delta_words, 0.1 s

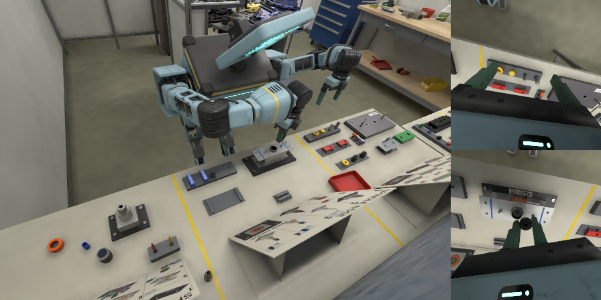R 279 598 641, -1 100 0, 65 0 76, 24. L 552 573 905, -1 100 -1, 88 1 48, 110. Base. Camera 734, 6 73 68, 100 -8 0

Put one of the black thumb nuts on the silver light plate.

R right 17 down 12 away 6 ccw 7 close 24 L right 0 B500500500
